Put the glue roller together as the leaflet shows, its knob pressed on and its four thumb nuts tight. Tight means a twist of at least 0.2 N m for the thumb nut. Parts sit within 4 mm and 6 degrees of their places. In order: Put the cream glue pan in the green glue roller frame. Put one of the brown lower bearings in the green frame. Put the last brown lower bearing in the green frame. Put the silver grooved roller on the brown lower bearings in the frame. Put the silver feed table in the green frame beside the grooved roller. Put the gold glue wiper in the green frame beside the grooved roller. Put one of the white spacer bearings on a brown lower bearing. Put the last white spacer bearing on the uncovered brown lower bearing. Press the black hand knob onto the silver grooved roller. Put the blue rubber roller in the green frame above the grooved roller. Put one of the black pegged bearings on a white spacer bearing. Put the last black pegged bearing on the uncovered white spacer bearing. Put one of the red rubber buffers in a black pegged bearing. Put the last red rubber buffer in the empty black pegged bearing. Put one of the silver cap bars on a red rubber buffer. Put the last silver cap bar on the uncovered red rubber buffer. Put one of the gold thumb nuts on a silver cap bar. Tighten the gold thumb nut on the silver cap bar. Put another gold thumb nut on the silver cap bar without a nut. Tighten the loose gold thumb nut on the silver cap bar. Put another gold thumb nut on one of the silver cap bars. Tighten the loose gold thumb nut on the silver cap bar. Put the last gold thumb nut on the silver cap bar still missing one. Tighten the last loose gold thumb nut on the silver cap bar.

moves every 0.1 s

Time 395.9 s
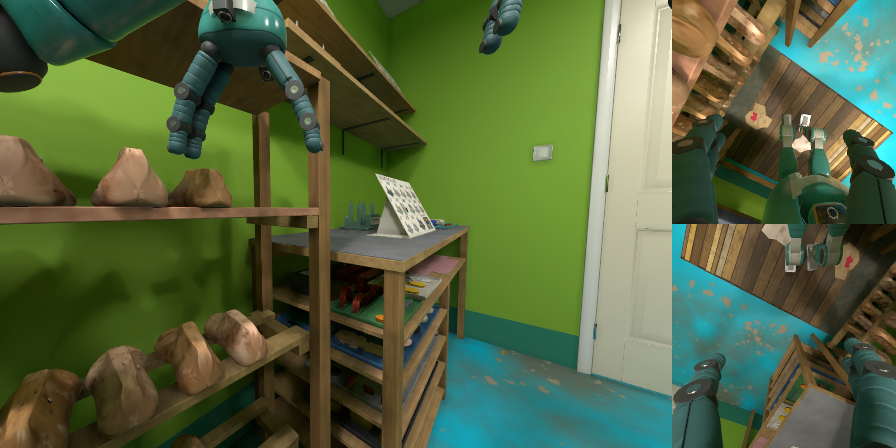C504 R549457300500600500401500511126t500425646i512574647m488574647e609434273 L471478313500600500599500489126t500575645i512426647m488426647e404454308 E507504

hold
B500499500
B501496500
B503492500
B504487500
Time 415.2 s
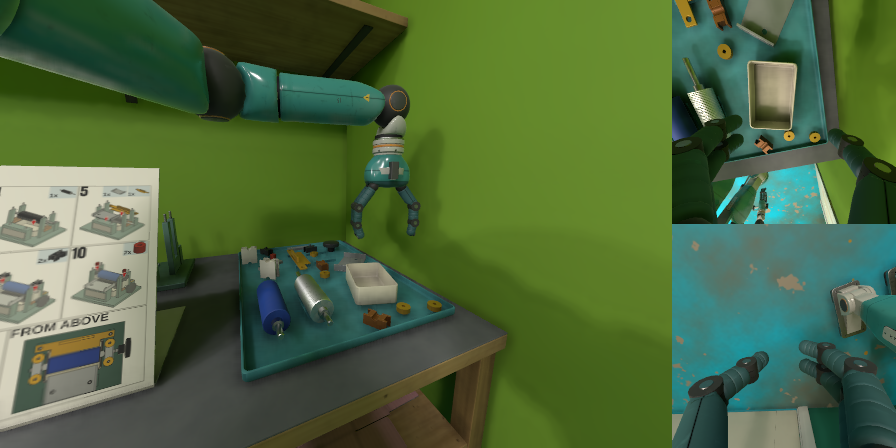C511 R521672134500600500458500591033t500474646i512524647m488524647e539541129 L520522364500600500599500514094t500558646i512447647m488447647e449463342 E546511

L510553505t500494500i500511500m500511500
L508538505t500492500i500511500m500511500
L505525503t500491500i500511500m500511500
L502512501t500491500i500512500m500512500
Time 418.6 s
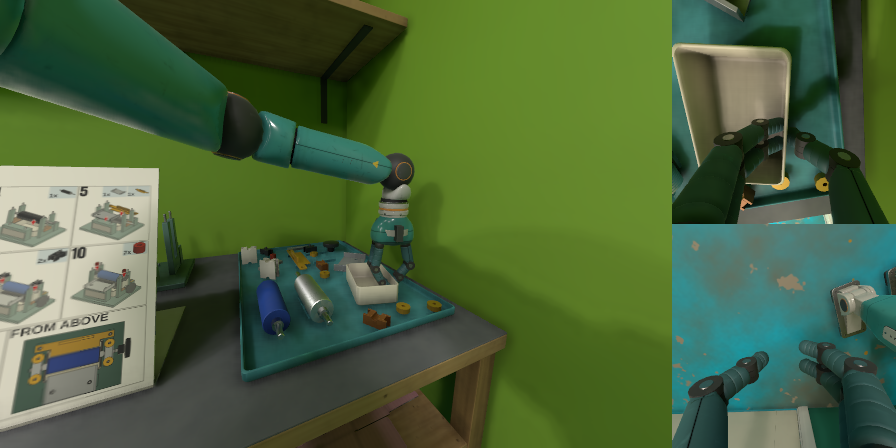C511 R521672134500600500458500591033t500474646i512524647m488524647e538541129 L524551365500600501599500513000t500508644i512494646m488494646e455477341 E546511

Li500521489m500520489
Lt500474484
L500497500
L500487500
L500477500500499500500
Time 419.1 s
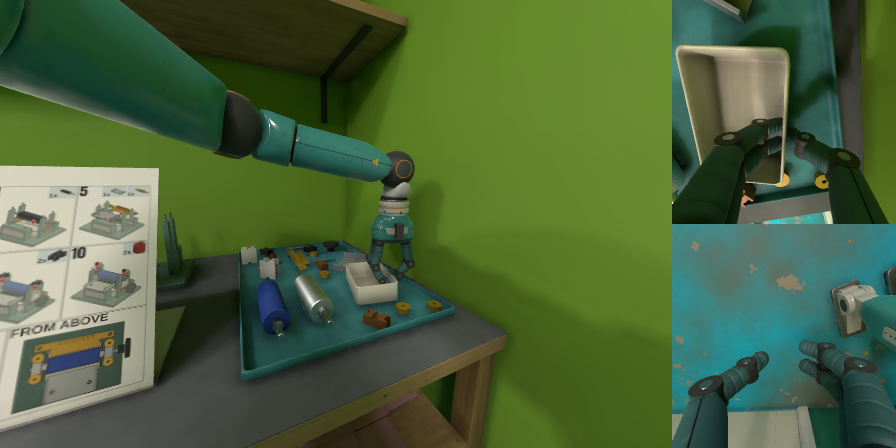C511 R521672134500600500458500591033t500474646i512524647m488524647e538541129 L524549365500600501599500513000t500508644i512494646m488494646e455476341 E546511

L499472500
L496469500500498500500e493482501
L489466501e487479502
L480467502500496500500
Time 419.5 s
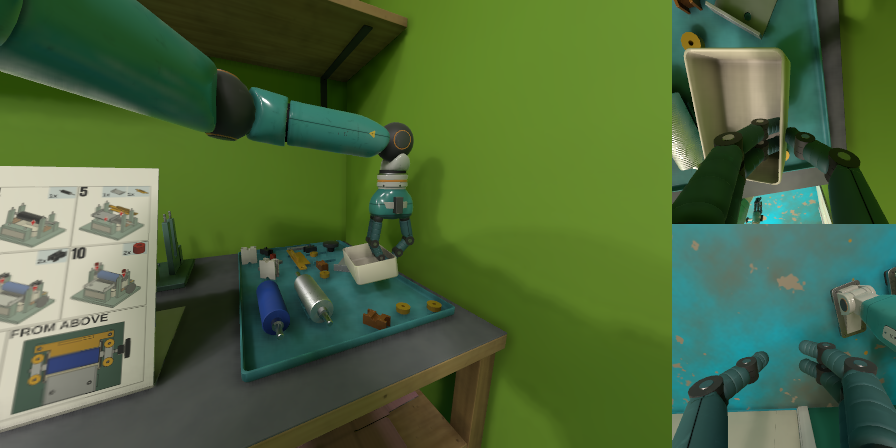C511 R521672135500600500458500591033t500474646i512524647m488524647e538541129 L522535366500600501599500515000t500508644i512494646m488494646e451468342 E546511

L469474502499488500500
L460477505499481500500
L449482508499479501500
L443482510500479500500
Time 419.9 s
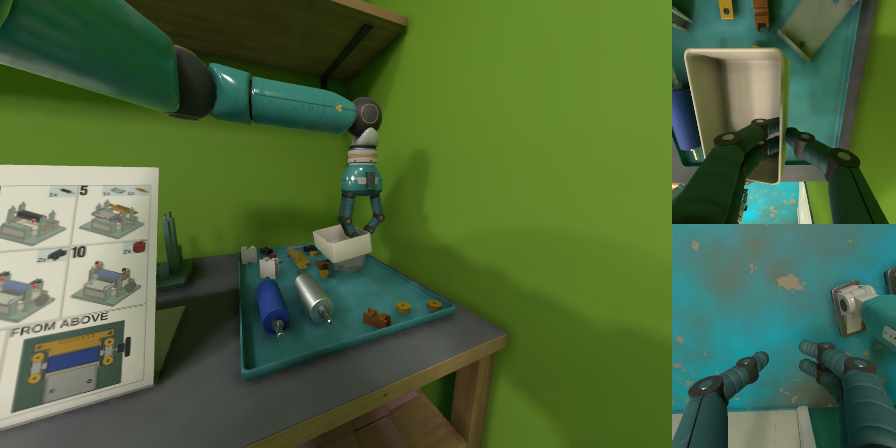C511 R521671135500600500458500591033t500474646i512524647m488524647e539540129 L505525367500600500592500538000t500508644i512494646m488494646e435461341 E546511

L440481511500479500500
L440480510499479501500
L440480510499479501500
L440481510500480500500i500522488m500521489
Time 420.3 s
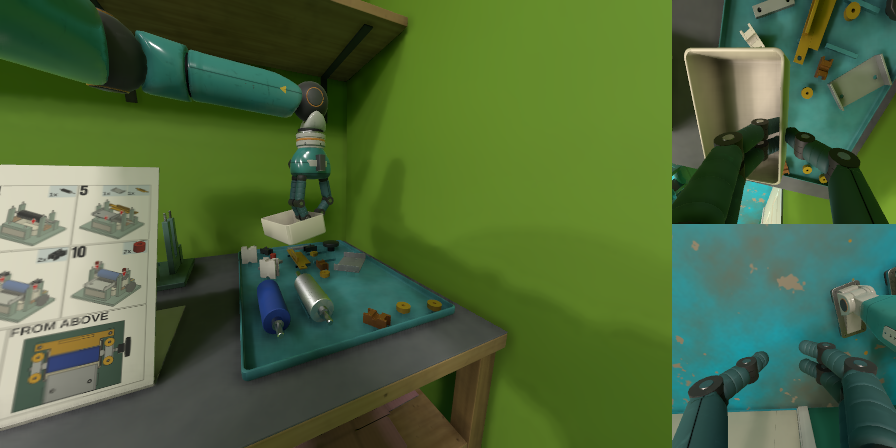C511 R521671135500600500458500591033t500474646i512524647m488524647e539540129 L479516372500600500576500566000t500508644i512494646m488494646e414454334 E546511

L440481509500480500500
L441481508499479501500
L442481509499479501500
L443481511500480500500
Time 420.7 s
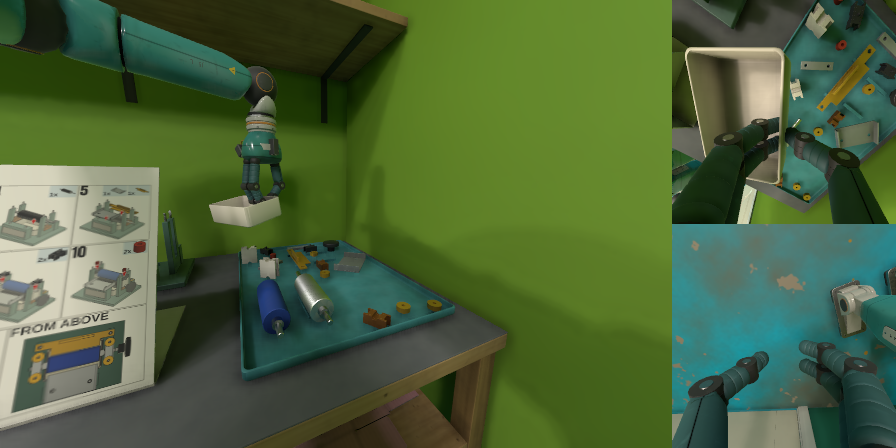C511 R521671135500600500458500591033t500474646i512524647m488524647e539540129 L456509375500600500555500584000t500507644i512494646m488494646e399446323 E546511

L443481511500480500500
L443481511499478501500
L441481511499473501500
L440483510500471501500e488494485
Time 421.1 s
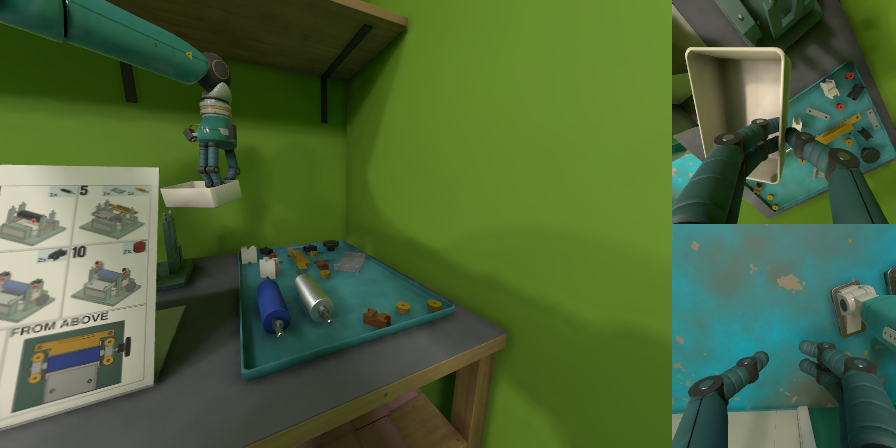C511 R521671135500600500458500591033t500474646i512524647m488524647e539540129 L427500380500600499519501598000t500507644i512494646m488494646e392441314 E546511

L440486511500475501500e491497489
L439490512500480500500e494499494
L438495511500483501500
L438498509500485501500
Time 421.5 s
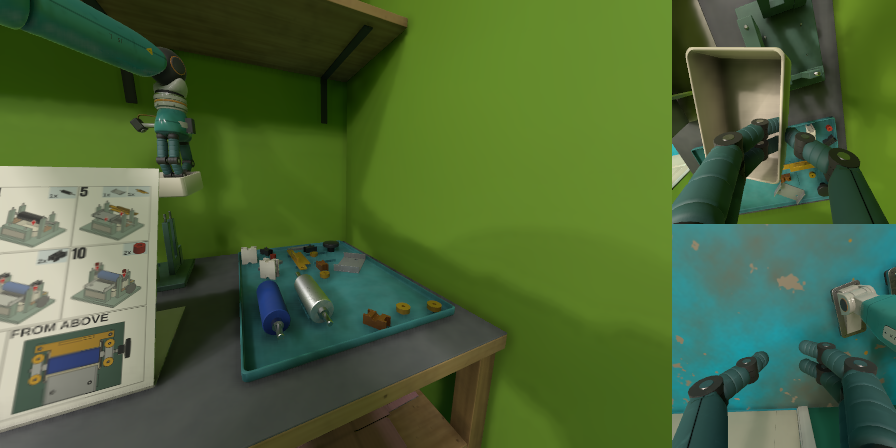C511 R522672135500600500458500591033t500474646i512524647m488524647e538541129 L400496385500600499486501599000t500507644i512494646m488494646e389440311 E546511

L438502510500484501500
L442507510500483501500
L450512509500483501500
L462515508501486501500
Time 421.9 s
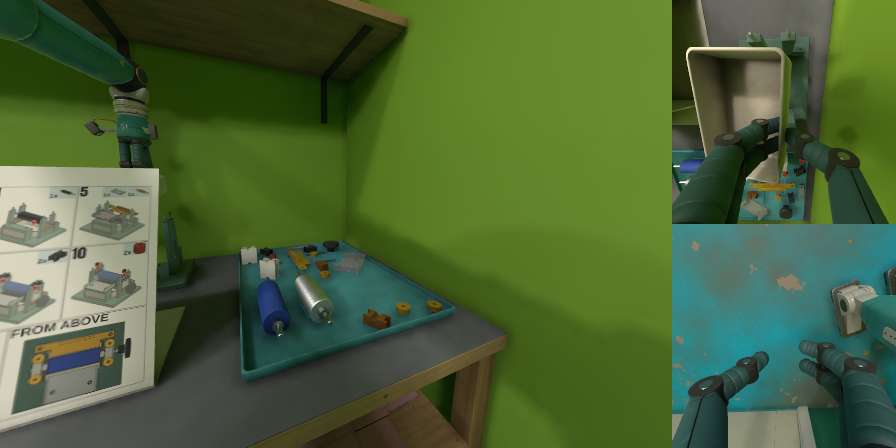C511 R521672134500600500458500591033t500474646i512524647m488524647e538541129 L375498388500600499462501592000t500507644i512494646m488494646e392444316 E546511

L478517505501493501500
L491515502500498501500t500476485i500523487m500522488
L497508501
hold
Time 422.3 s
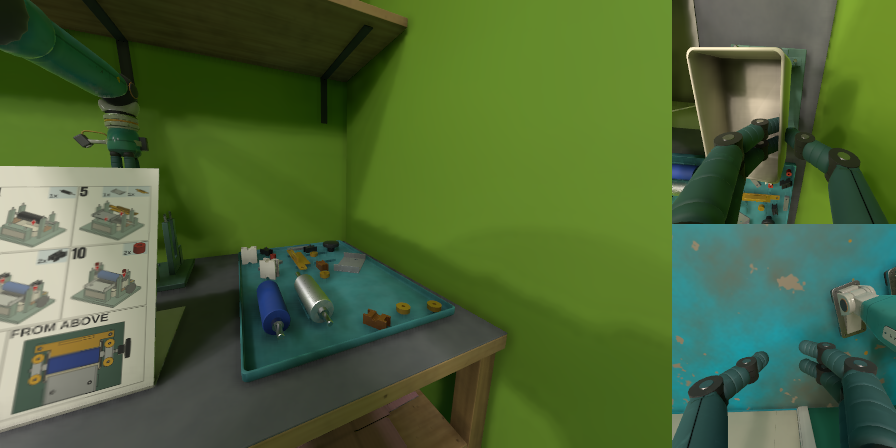C511 R521672134500600500458500591033t500474646i512524647m488524647e538541129 L369504390500600499455500590000t500507644i512494646m488494646e395447320 E546511

hold
L501505501496500499500
L501508502493501497500
L503507502494501498500e533538533
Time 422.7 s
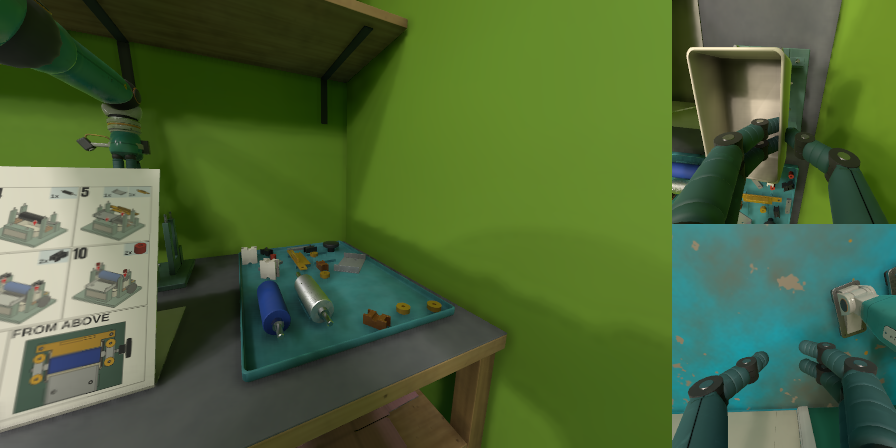C511 R521672135500600500458500591033t500474646i512524647m488524647e538541130 L369506390502600494456506590000t500507644i512494646m488494646e400454327 E546511

L503503500e521524517
Re499500501 Le507509506
Re497499502
Re497499503 L499500500500500500500
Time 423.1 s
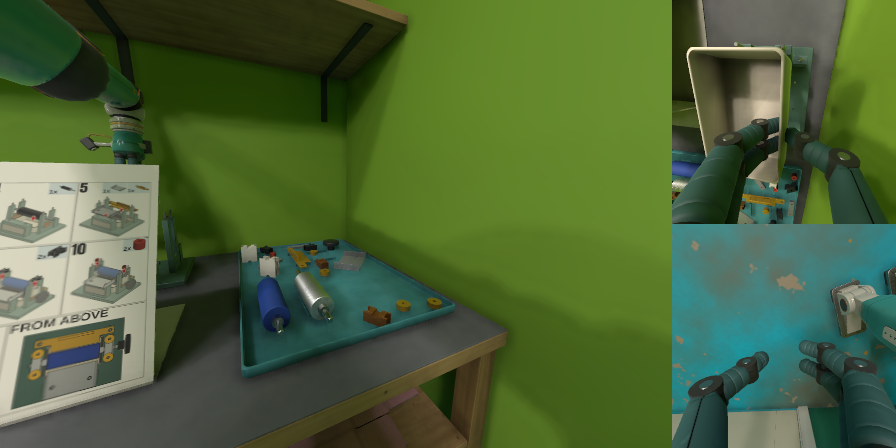C511 R522671135500600500458500591033t500474646i512524647m488524647e539540129 L370505390502600492456508590000t500507644i512494646m488494646e406459331 E546511

Le500501500
L500500500e502501501
Le503504502
hold
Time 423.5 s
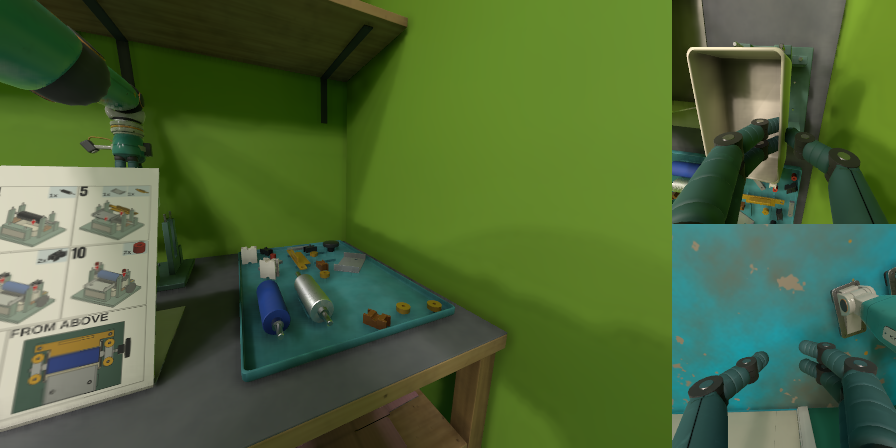C511 R521672134500600500458500591033t500474646i512524647m488524647e539541129 L370507390502600492456508590000t500507644i512494646m488494646e406460331 E546511

hold
L499503502501500500500e488486489
Re499500500 L500509502502500501500e477474481
L500512500503500501500
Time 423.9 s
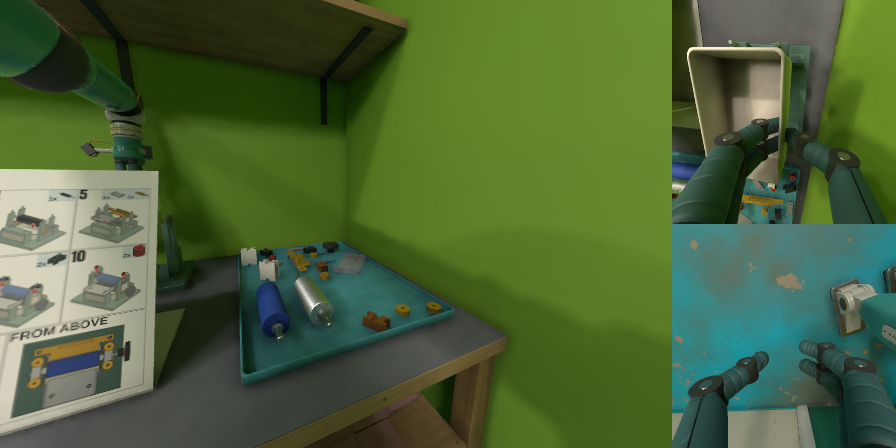C511 R522673135500600500458500591033t500474646i512524647m488524647e538541130 L369509390501600494456506590000t500507644i512494646m488494646e401455327 E546511

L503520501502501501500
L501525502503501501500
L501536502
L499540501
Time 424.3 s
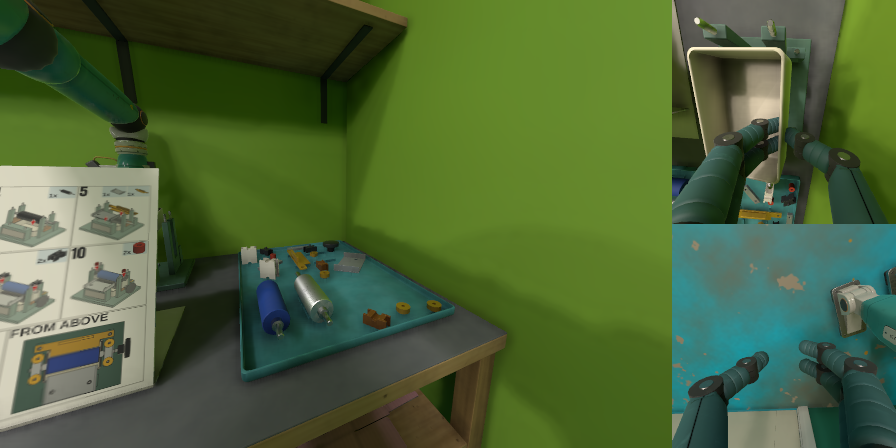C511 R522672135500600500458500591033t500474646i512524647m488524647e538541129 L370520391500600497457503590000t500507644i512494646m488494646e397453324 E546511

L499542501
L500543501
L501537501
L501526500
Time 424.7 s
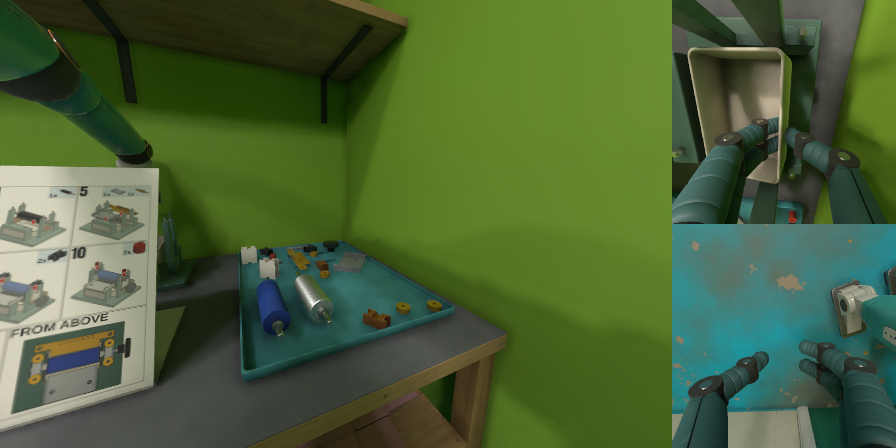C511 R521672134500600500458500591033t500474646i512524647m488524647e538541129 L370538392500600497457503590000t500507644i512494646m488494646e399461327 E546511

L500514500
L500506500
L500501500t500477486i500523486m500522487
hold
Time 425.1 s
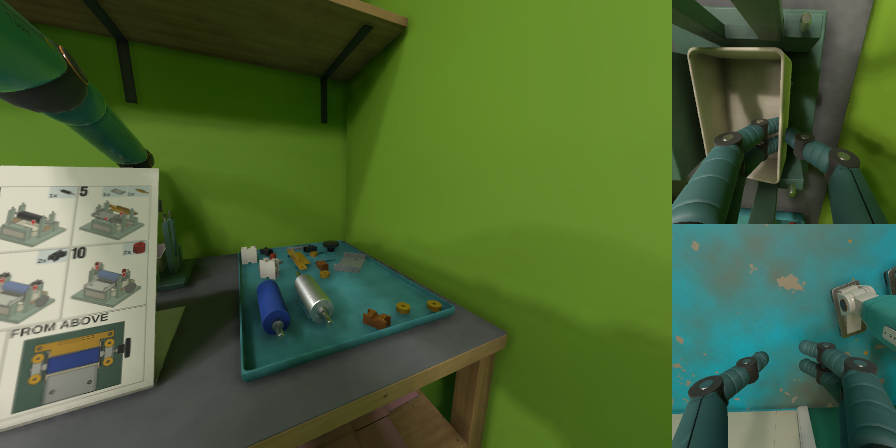C511 R521672135500600500458500591033t500474646i512524647m488524647e538541129 L370542392500600497457503590000t500507644i512494646m488494646e400463328 E546511

hold
L500502499
L500505497500499501500
L500506497
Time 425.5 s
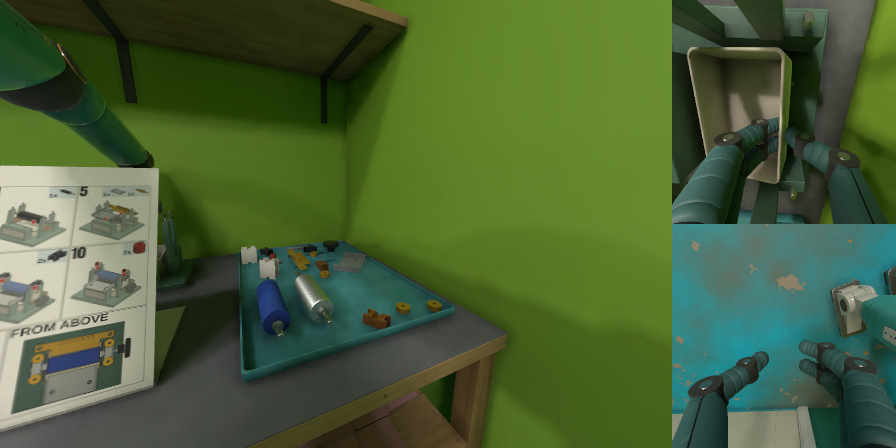C511 R521672134500600500458500591033t500474646i512524647m488524647e538541129 L370543391500600497457503590000t500507644i512494646m488494646e399463328 E546511

L500505499
L500506499
L500505499
L500504500
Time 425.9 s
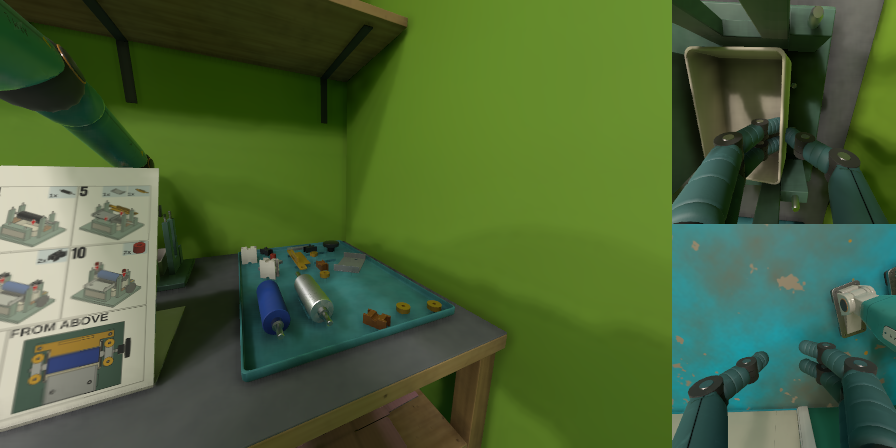C511 R521672134500600500458500591033t500474646i512524647m488524647e538541129 L370546390499600497457502590000t500508644i512494646m488494646e399463327 E546511

L500504500
L499505500
L499504500
L500502500
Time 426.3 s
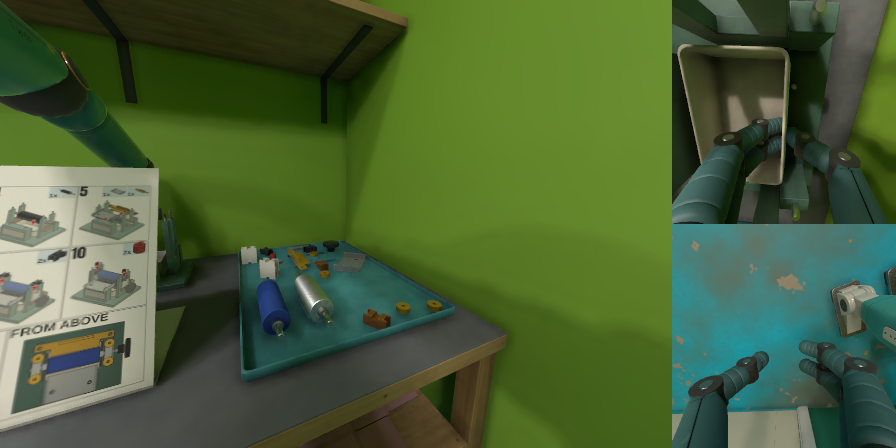C511 R521672134500600500458500591033t500474646i512524647m488524647e538541129 L370547391500600497457503590000t500508644i512494646m488494646e400465328 E546511

L500501500
hold
hold
Lt500481491i500517491m500516492
Lt500493497i500506497m500506497
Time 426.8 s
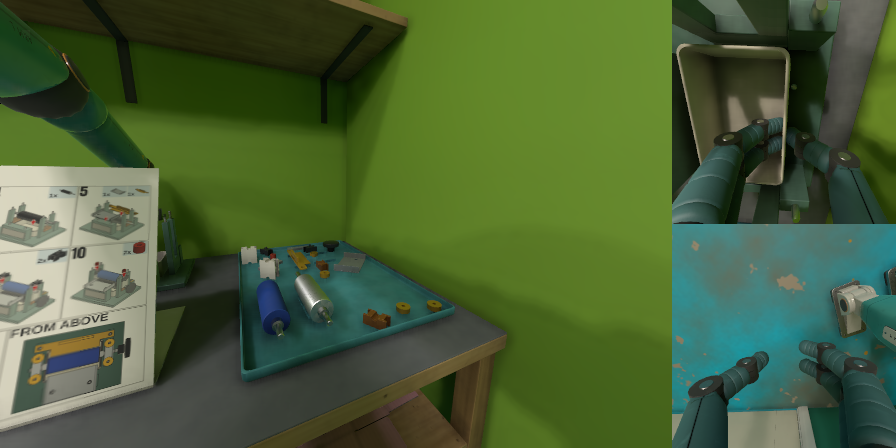C511 R521672135500600500458500591033t500474646i512524647m488524647e538541129 L370548391499600497457503590000t500508644i512494646m488494646e400465328 E546511

Lt500501500i500499500m500499500
Lt500502500i500498500m500498500
Lt500503500i500497500m500497500
Lt500503500i500496500m500496500
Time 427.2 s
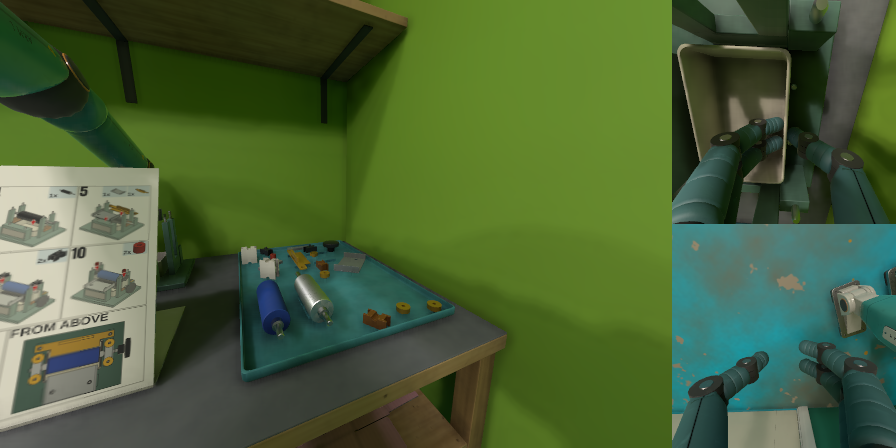C511 R521672135500600500458500591033t500474646i512524647m488524647e538541129 L370548391499600497457503590004t500512645i512491646m488491646e400465328 E546511

Lt500507500i500492500m500492500
hold
Lt500504500
Li500497501m500497501
hold
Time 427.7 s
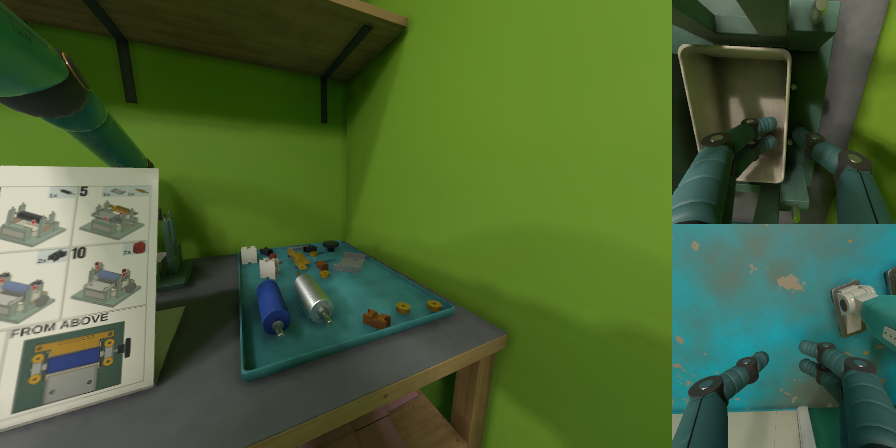C511 R521672135500600500458500591033t500474646i512524647m488524647e538541129 L370548391499600497457502590018t500518645i512483647m488483647e400465328 E546511

hold
L500499500t500500501
L500491500
L500482500
L500476501
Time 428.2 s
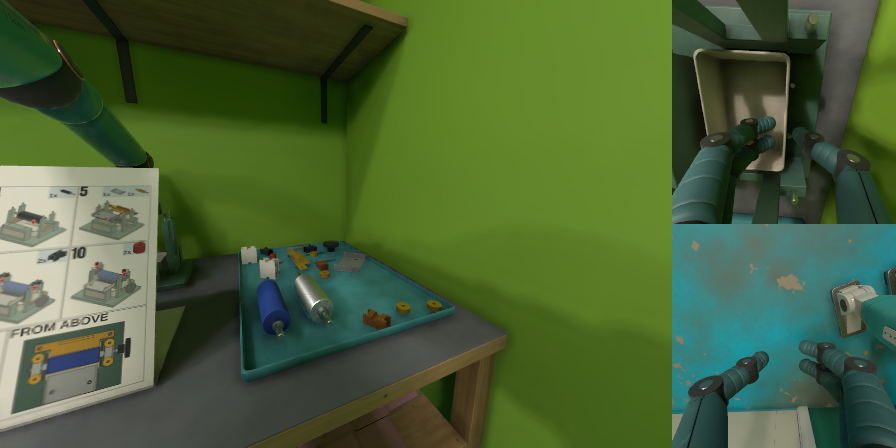C511 R521672135500600500458500591033t500474646i512524647m488524647e538541129 L370542391499600497457502590018t500518646i512483647m488483647e399462327 E546511

L500475501
L500475501
L500475500
L500474499
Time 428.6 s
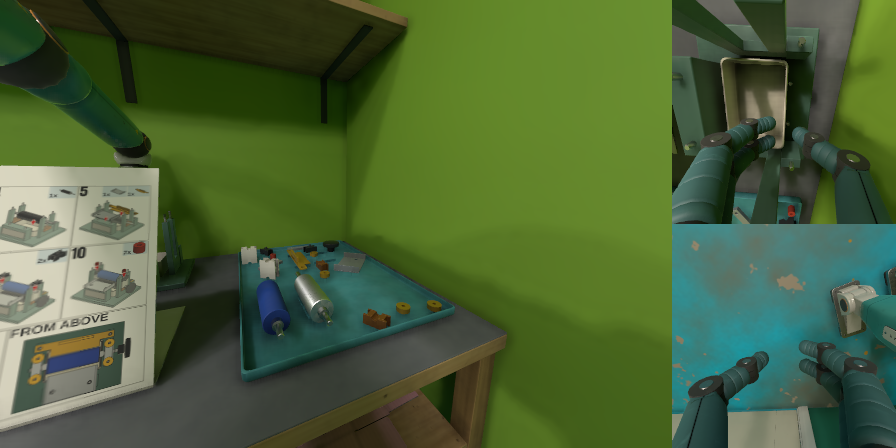C511 R521672134500600500458500591033t500474646i512524647m488524647e538541129 L370531391499600497457502590018t500518646i512483647m488483647e398457325 E546511

L501474500
L501474500
L500475500
L501475500
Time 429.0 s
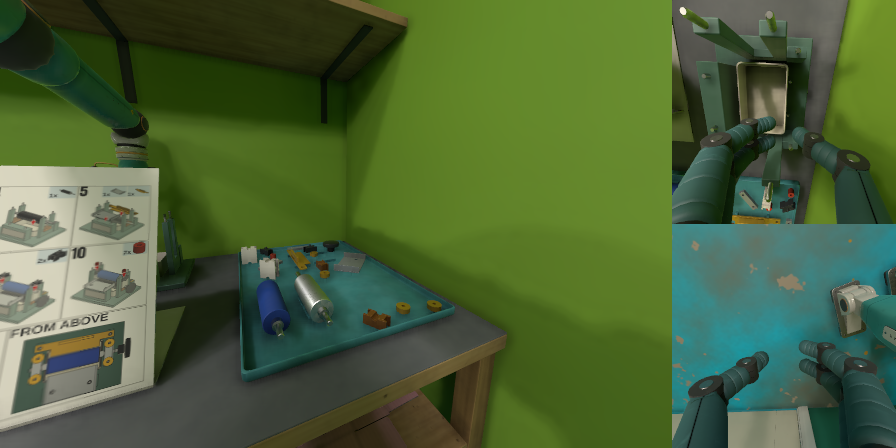C511 R521672134500600500458500591033t500474646i512524647m488524647e538541129 L370520391499600497457502590018t500518646i512483647m488483647e397452323 E546511

L501475500
L501475499
L505477499500501500500
L520483500500508500500
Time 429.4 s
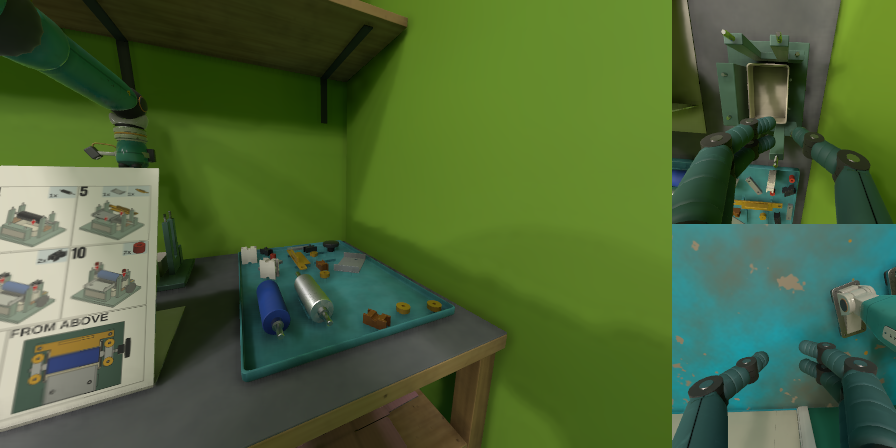C511 R521672135500600500458500591033t500474646i512524647m488524647e538541129 L372510391499600497458502591018t500518646i512483647m488483647e396449322 E546511

L537491502500515499500
L551497503501520499500
L559500503501523499500
L562500503501525499500
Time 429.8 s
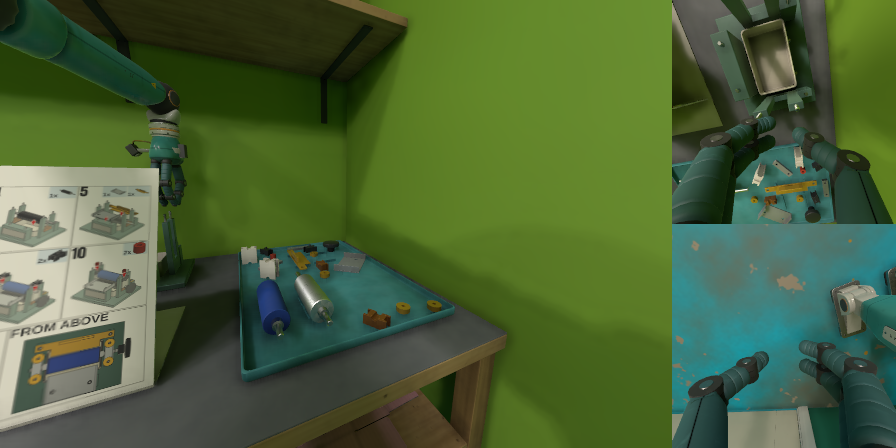C511 R521672135500600500458500591033t500474646i512524647m488524647e538541129 L395508392499600499489501599018t500518646i512483647m488483647e394445318 E546511

L561500503501524499500
L556500504501522499500
L548500505501519499500
L537500504500515500500
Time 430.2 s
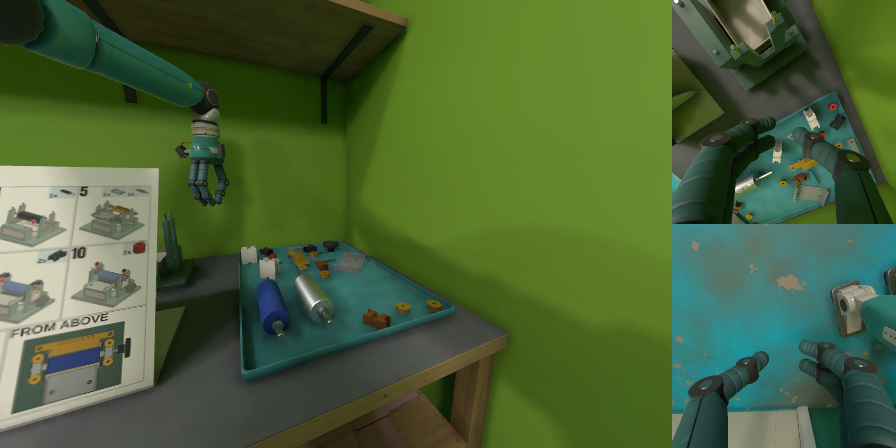C511 R521672134500600500458500591033t500474646i512524647m488524647e538541129 L418508394500600500520500598018t500518646i512483647m488483647e397446321 E546511

L526499502500510500500
L513500500500505499500
L503500500
hold
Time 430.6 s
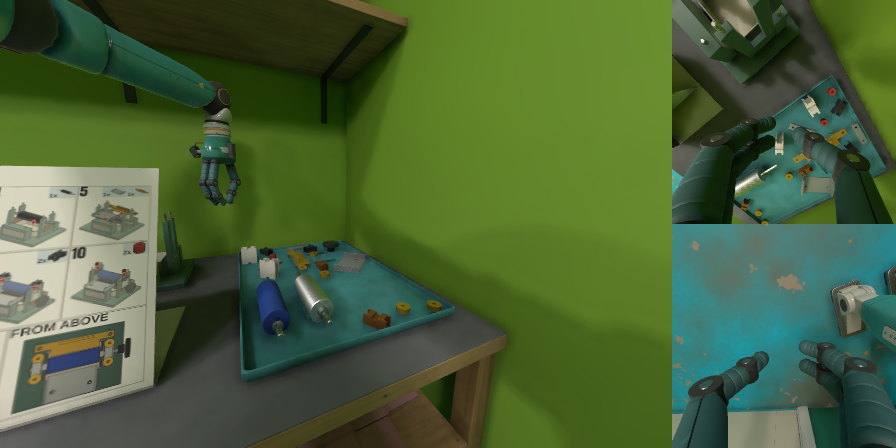C511 R521672135500600500458500591033t500474646i512524647m488524647e538541129 L423508394500600500527500596018t500518646i512483647m488483647e399447323 E546511

hold
L508500500500504500500t500503500i500497500m500496500
L519499500500510500500t500507500i500493500m500493500
L533500499500515500500
